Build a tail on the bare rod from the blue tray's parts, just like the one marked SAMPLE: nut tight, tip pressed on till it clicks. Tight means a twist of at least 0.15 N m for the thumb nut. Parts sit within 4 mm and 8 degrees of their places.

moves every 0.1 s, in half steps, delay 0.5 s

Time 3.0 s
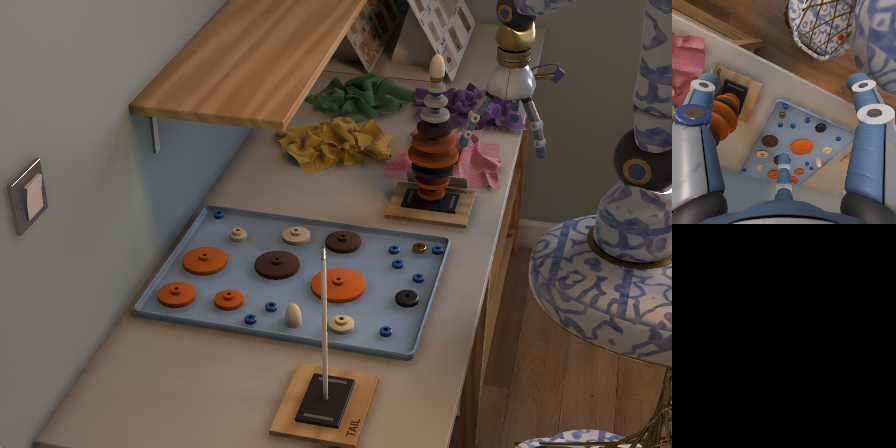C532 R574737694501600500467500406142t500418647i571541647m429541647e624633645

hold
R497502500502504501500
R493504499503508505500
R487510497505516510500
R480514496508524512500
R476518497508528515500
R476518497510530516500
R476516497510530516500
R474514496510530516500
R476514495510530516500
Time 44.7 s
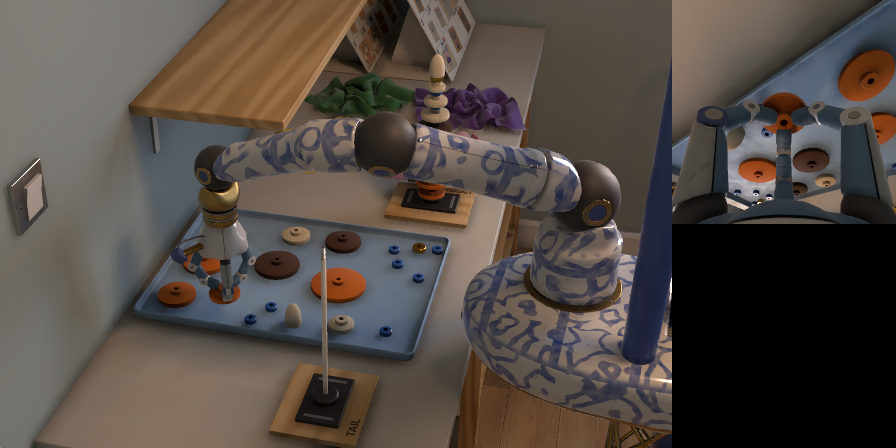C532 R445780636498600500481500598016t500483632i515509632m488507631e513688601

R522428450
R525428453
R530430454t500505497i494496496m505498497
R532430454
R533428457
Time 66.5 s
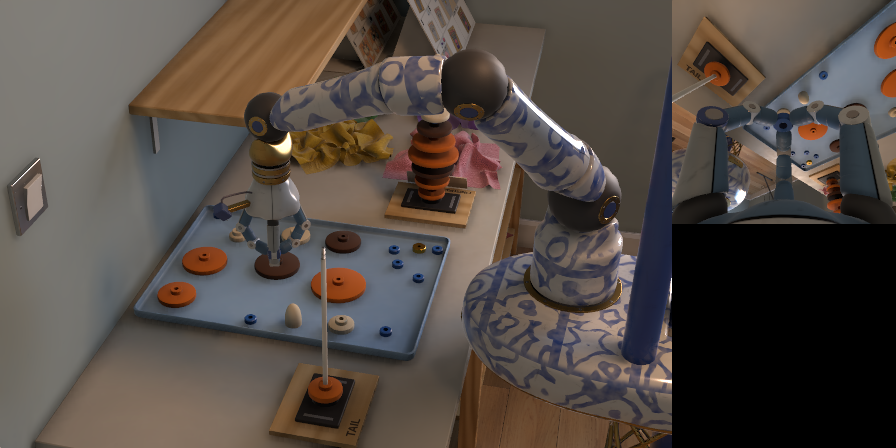C532 R470743610498600500494500600016t500483631i514507631m487508632e544654582

R517432451498492499500e527488494
R524440449498492499500
R529448448500494500500
R537460452500496500500
R542470455
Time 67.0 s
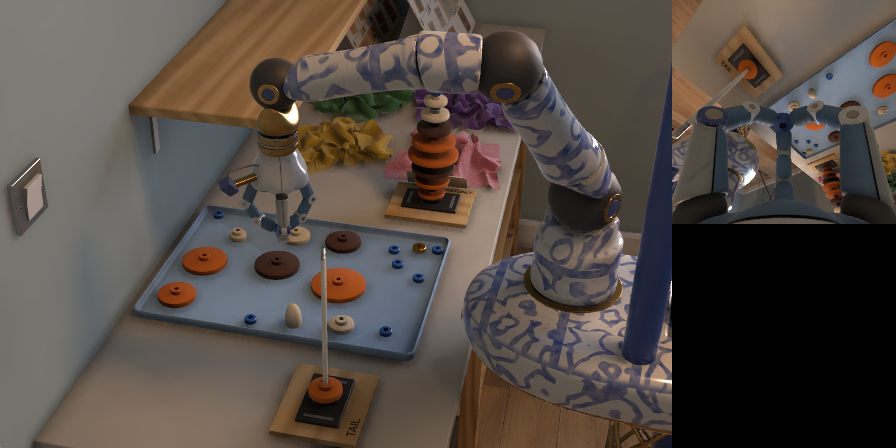C532 R473725599499600500487500599016t500483631i514507631m487508632e553649582

R550484456
R554496460500500497500
R540512476
R518524492
R503520500
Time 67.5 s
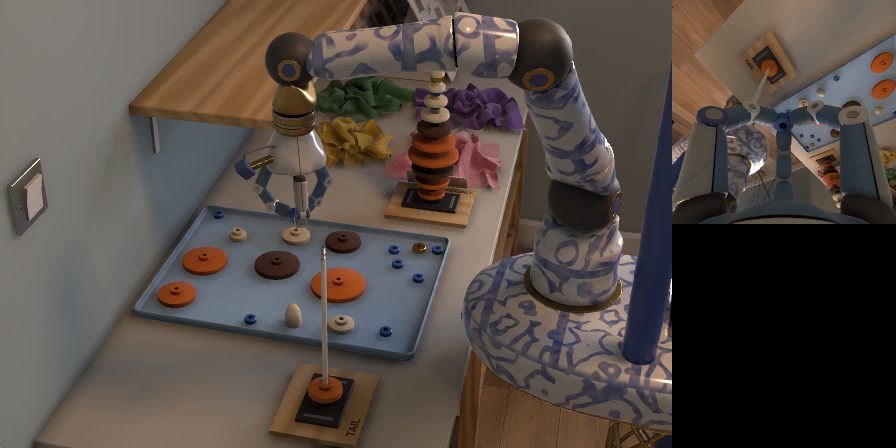C532 R481711586498600500482500598016t500483631i514507631m487508632e562644581

R500508500t500506497i492494495m508493494
hold
hold
R499506502
R497514503
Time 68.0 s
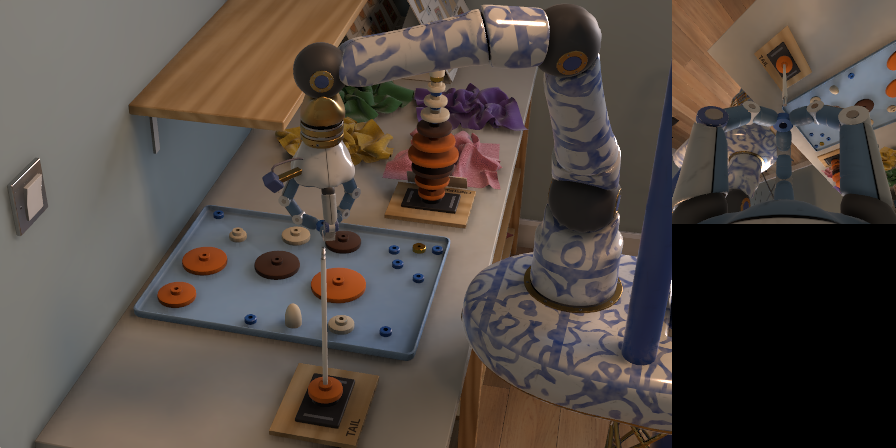C532 R490713579499600500482500598016t500483631i514507631m487508632e571640584

R496518502
R497516500
R500512500
R500510500
R500508500
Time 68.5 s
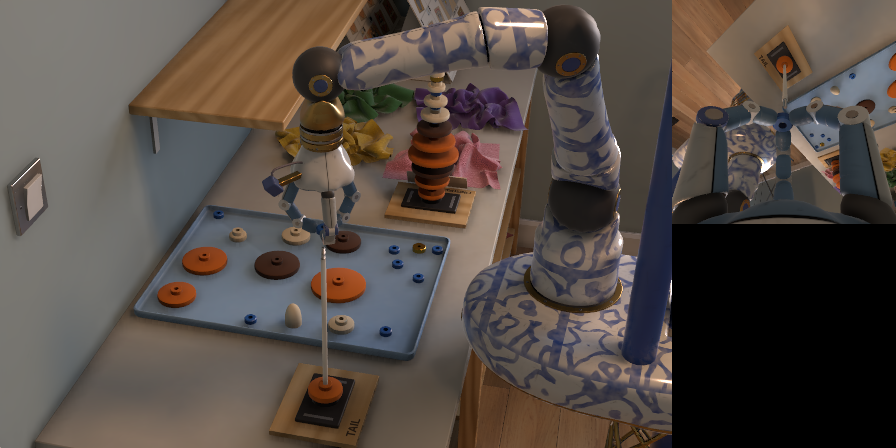C532 R490714579499600500482500598016t500483632i514507631m486507631e571640583

hold
R502502501
hold
hold
hold
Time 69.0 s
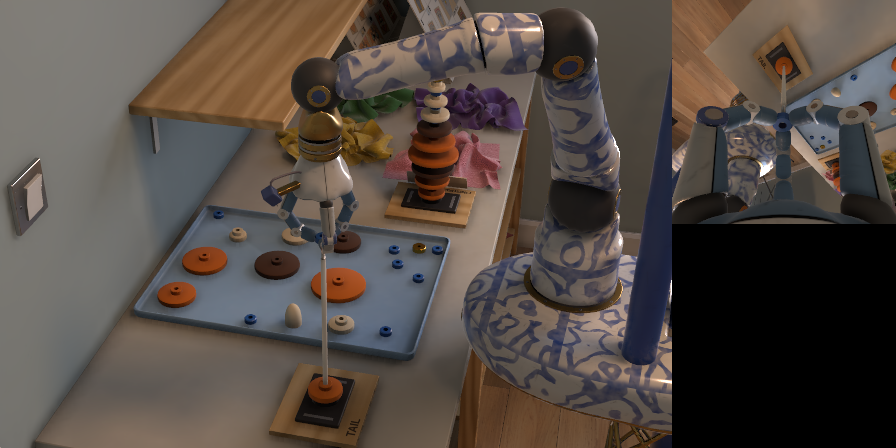C532 R489718579499600500482500598016t500483632i514507631m487507631e570641582

hold
R500500500
R500502500
hold
R500502500
R500502500
R500504500
hold
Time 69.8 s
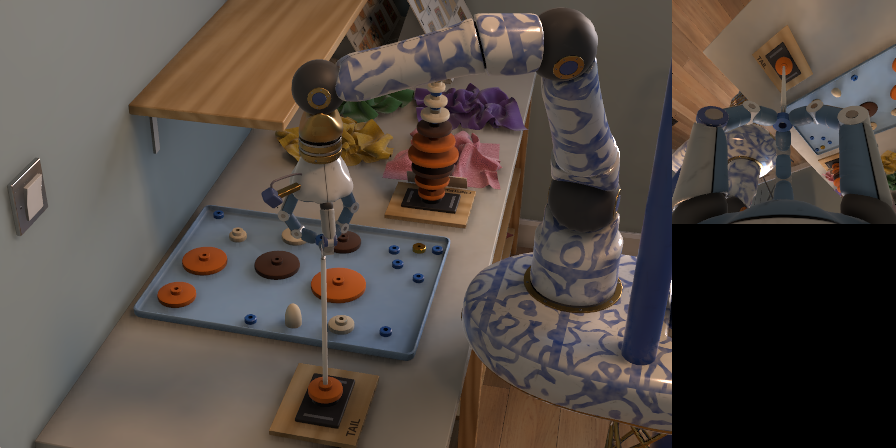C532 R489719579499600500482500598016t500483632i514507631m487507631e570641582

R500502500
R500502500
R500504500
hold
R502502501
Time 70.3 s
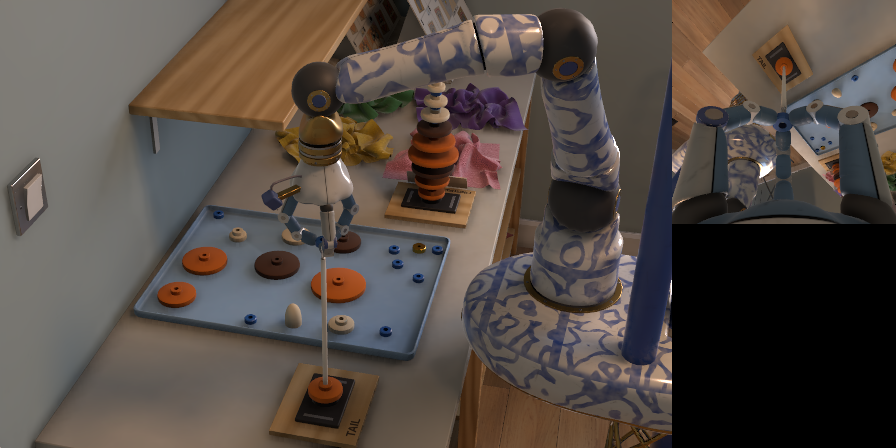C532 R489720579499600500482500598016t500483632i514507631m487507631e570641582

R502502501
R500502500
R500502500
R500504500
Rt500507495i493494495m507494494
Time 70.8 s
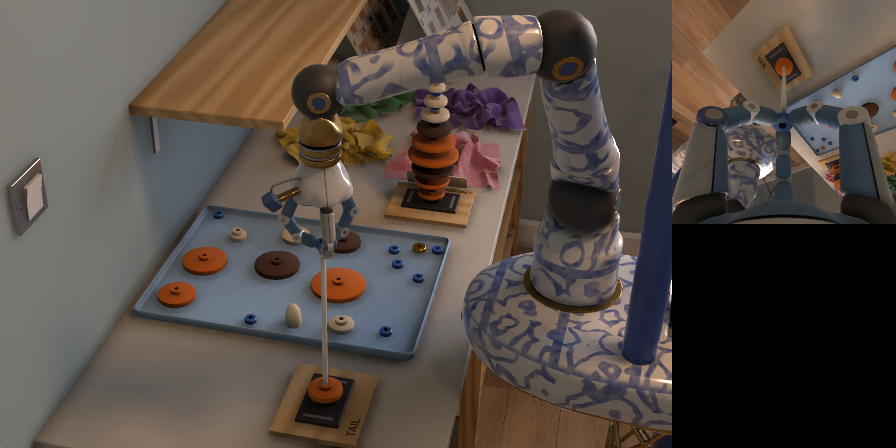C532 R489720579499600500482500598016t500483632i514507631m487507631e570641582

R500502500
R500502500
hold
R500502500
R500504500
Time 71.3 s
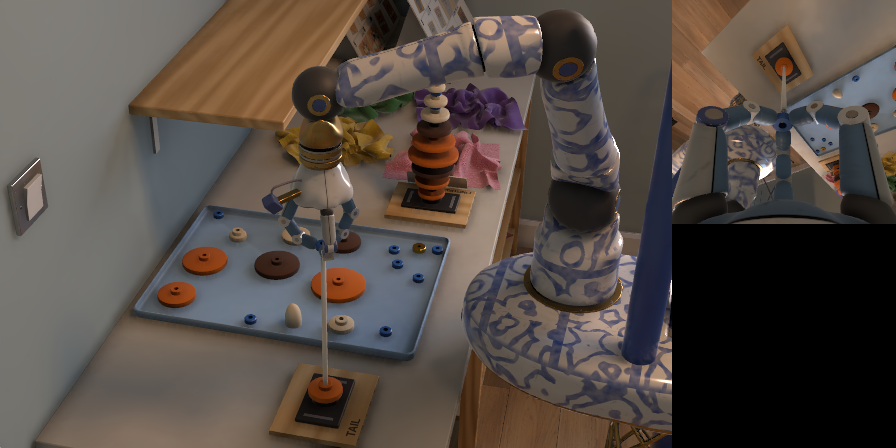C532 R489721579499600500482500598016t500483632i514507631m487507631e570641582

hold
R500502500
R500502500
hold
R500502500
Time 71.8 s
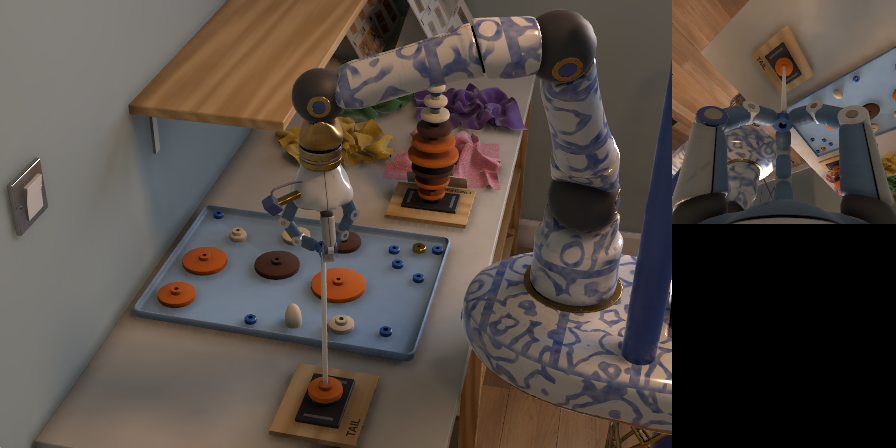C532 R489722579499600500482500598016t500483631i514506631m487507631e570641582

R500502500
R500504500
hold
R500502500
R500502500
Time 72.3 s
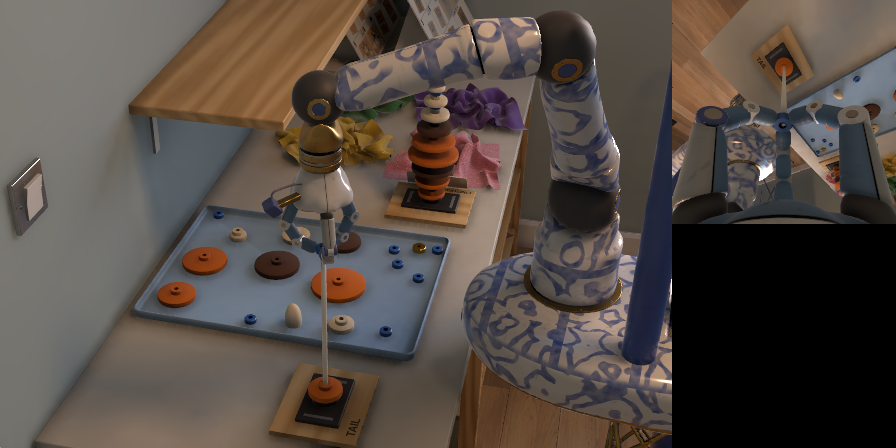C532 R489723579499600500482500598016t500483631i514506631m487507631e569641581

hold
R500502500
R500504500
hold
R500502500
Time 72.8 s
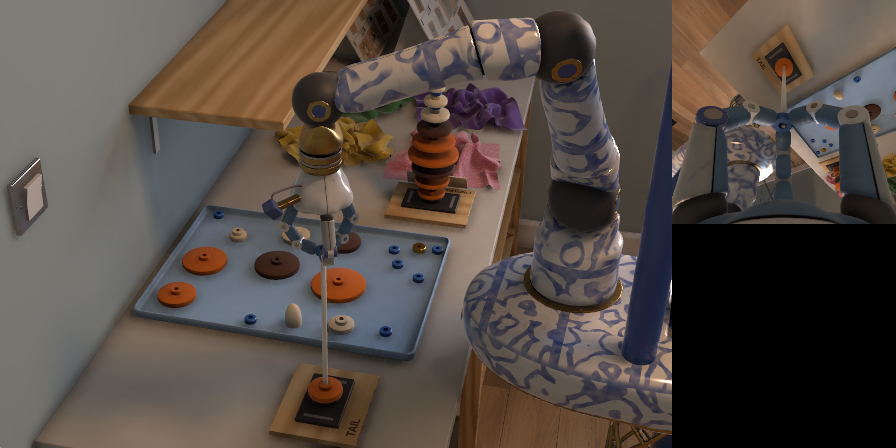C532 R489723579499600500482500598016t500483631i514506631m487507631e569642581

R500502500
hold
R500502500
R500504500
hold
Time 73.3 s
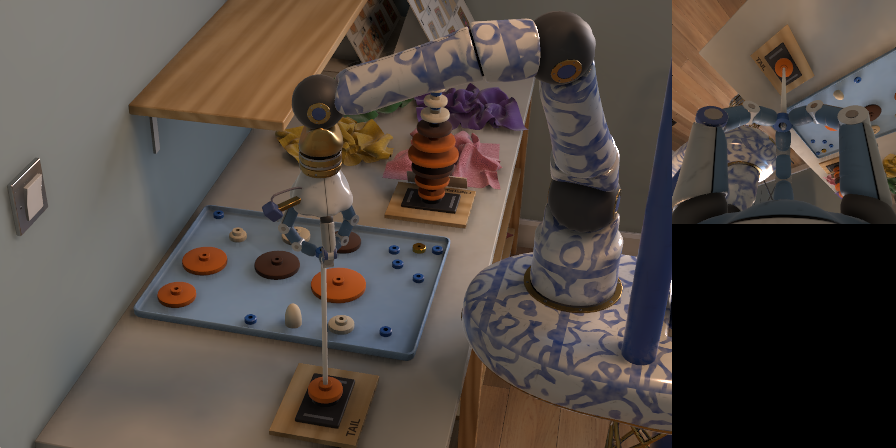C532 R489724579499600500482500598016t500483631i514506631m486507631e569642581

R500502500
R500502500
R500502500
R500502500
R500502500
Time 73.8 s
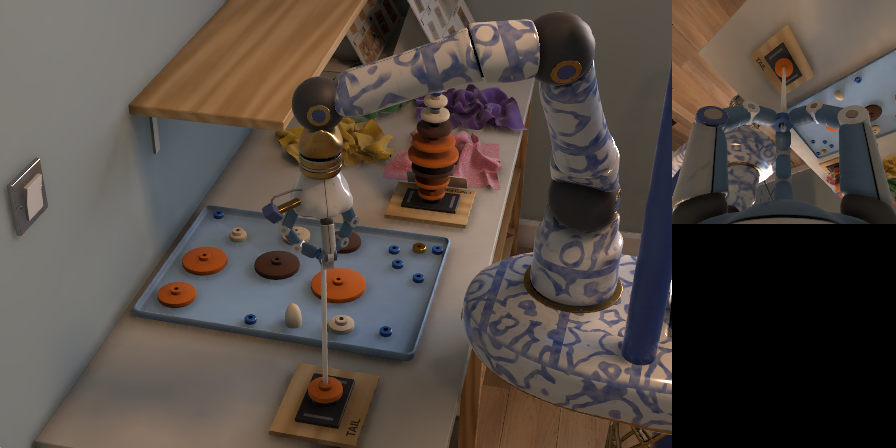C532 R489725579499600500482500598016t500483631i514506631m487507631e569642581

R500502500
R500502500m506494495
R500504500
hold
hold
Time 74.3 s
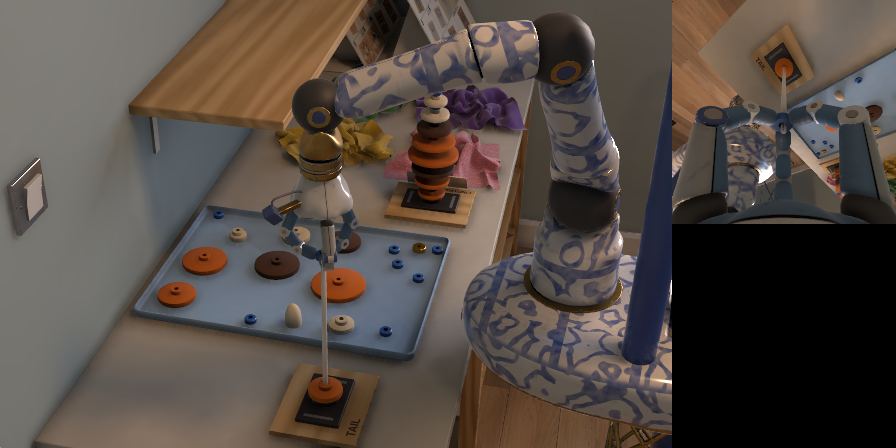C532 R489726579499600500482500598016t500483631i514506631m487507631e569642581

hold
R500500500
R502498501
hold
R501496498
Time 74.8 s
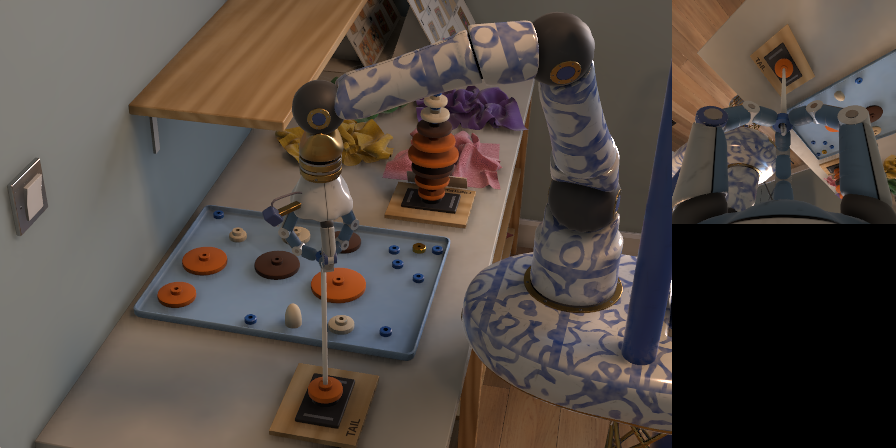C532 R489726579499600500482500598016t500483631i514506631m486506631e569642581

R498496496
hold
R498500499
R501502498
R503504500
R500504500
R500502500
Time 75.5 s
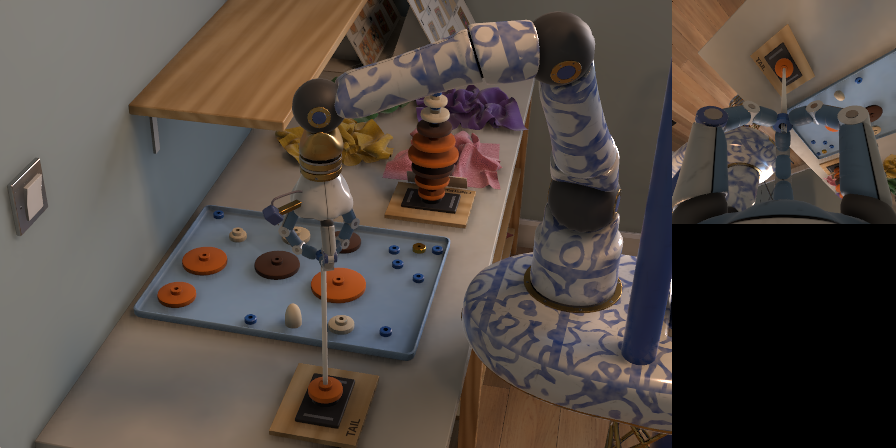C532 R489725579499600500482500598016t500483631i514507631m486506631e569642581

R500504500
hold
R498502499
R496498499
hold
R499498502
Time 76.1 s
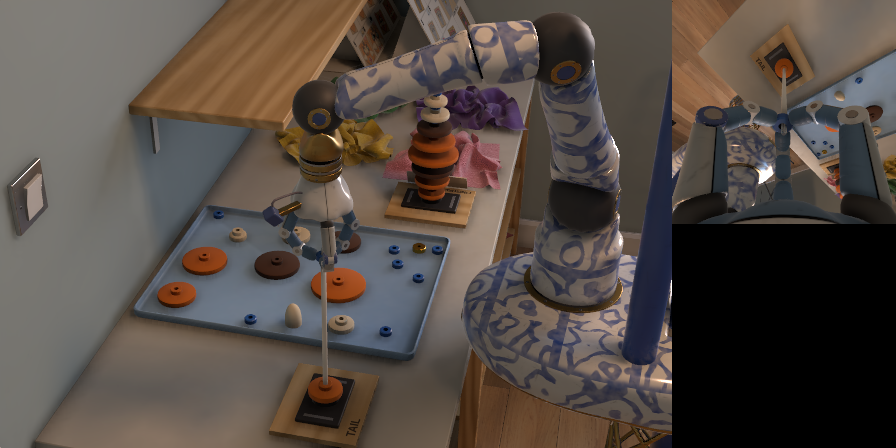C532 R489726579499600500482500598016t500483631i514507631m486506631e569642581

R500496503
R499498502
R500500500
R500502500
R500502500
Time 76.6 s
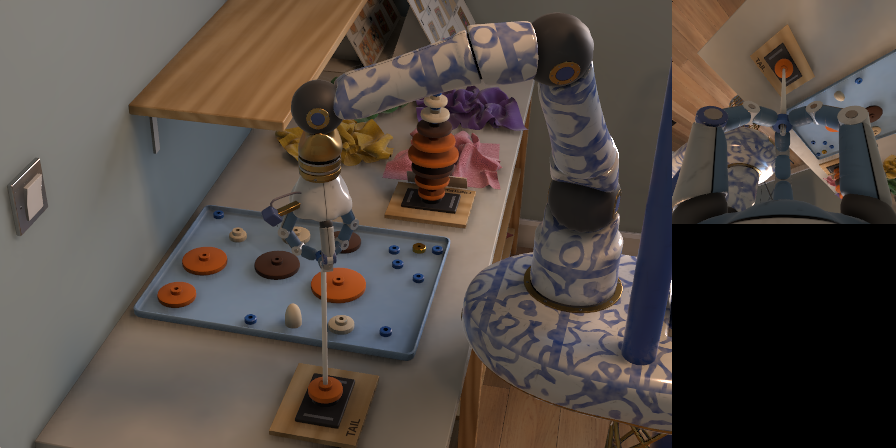C532 R489726579499600500482500598016t500483631i514507631m485506631e569642581

R500504500
hold
R500504500
R502502501
R503500503
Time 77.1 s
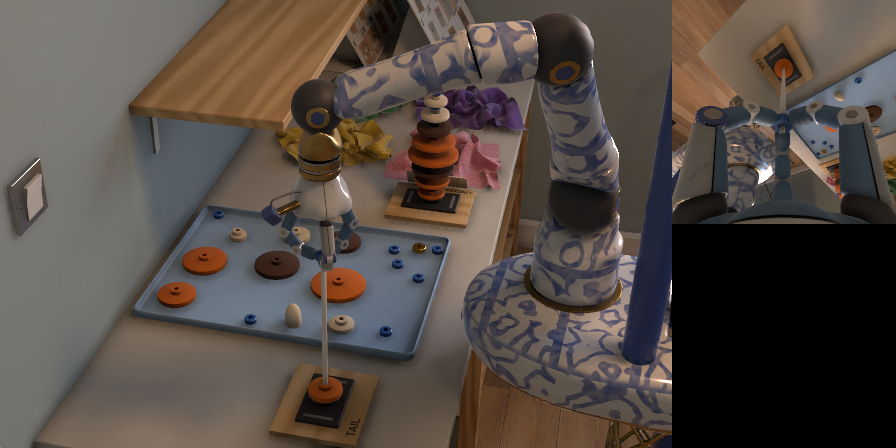C532 R489726579499600500482500598016t500483631i514506631m486506631e568642581

R502498501
R500500500
R498502499i494494495m508495496
hold
R500502500
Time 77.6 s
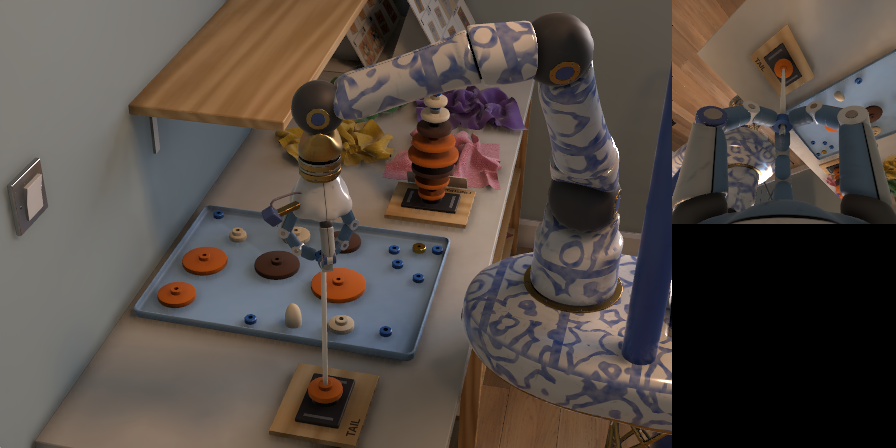C532 R489726580499600500482500598016t500483631i514506631m486506631e569642581

hold
R500504500
hold
R500504500
hold
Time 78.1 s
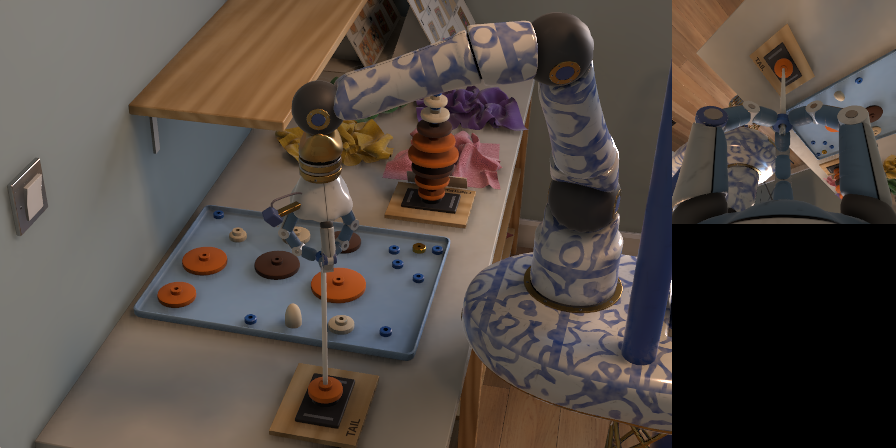C532 R489726580499600500482500598016t500483631i514506631m486506631e569642581

R500502500
R500502500
R500504500
hold
R500502500
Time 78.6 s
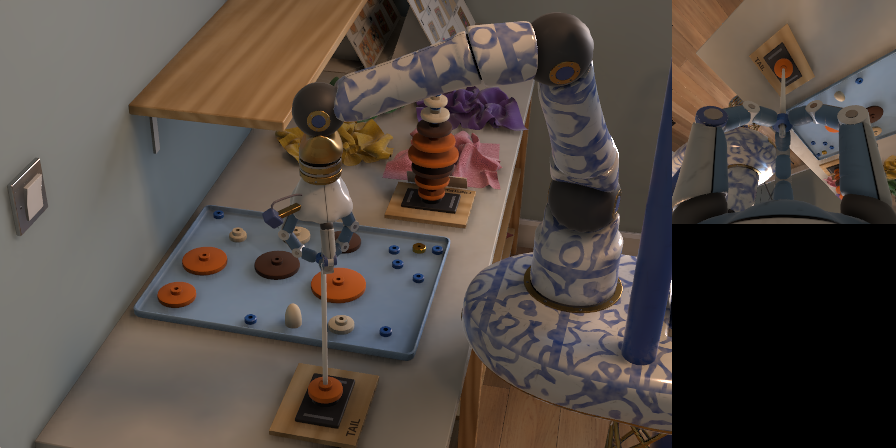C532 R489727580499600500482500598016t500483631i514506631m486507631e568642581

R500502500
R500504500
hold
R500502500
R500502500
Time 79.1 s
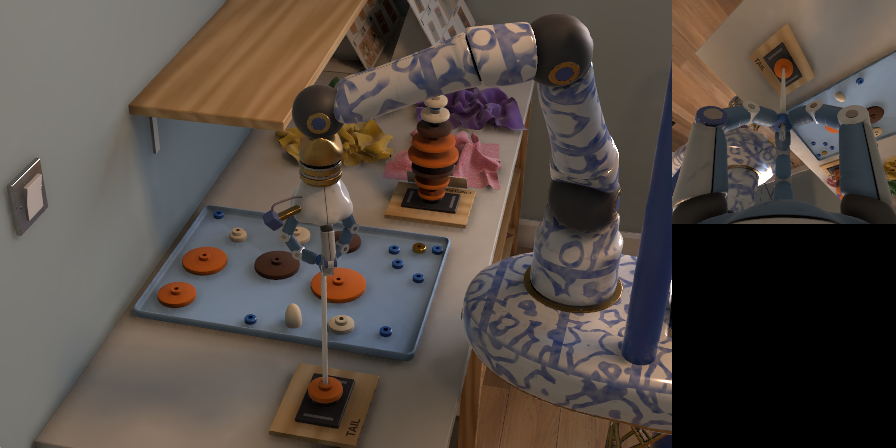C532 R489728580499600500482500598016t500483631i514506631m486507631e568642581

R500502500
R500502500
R500504500
hold
R500502500
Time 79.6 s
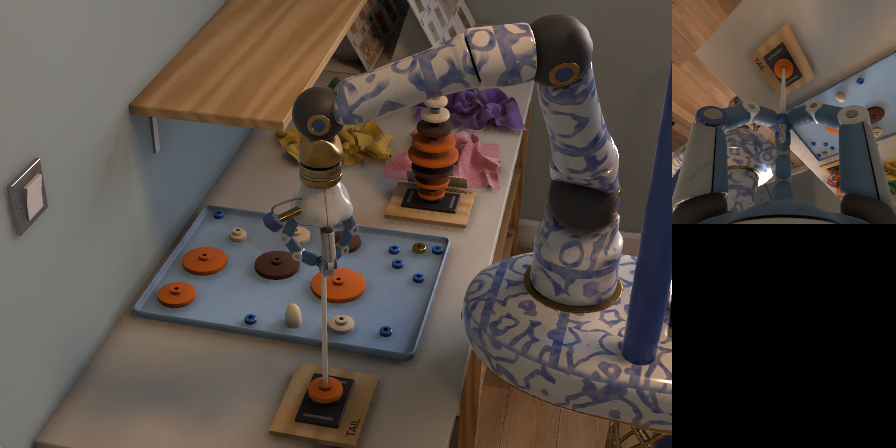C532 R489729580499600500482500598016t500483631i514506631m486507631e568642580

R500502500
hold
R500502500
R500502500
R500504500
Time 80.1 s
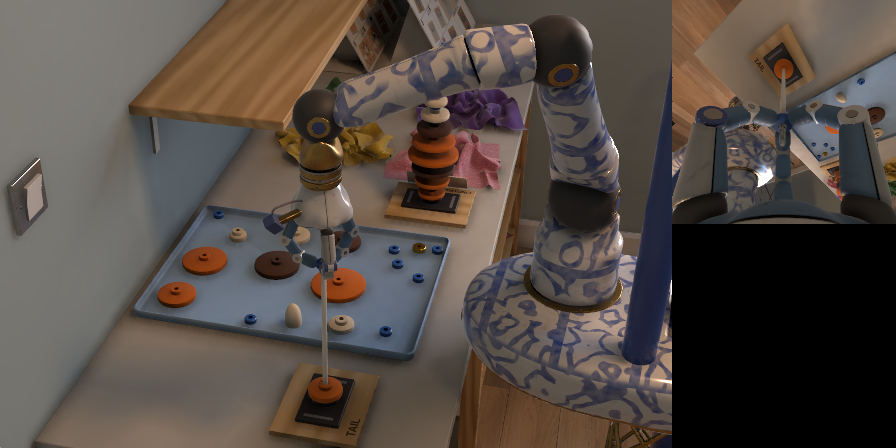C532 R489729580499600500482500598016t500483631i514506631m486507631e568642580

hold
R500502500
R500502500
R500504500
hold
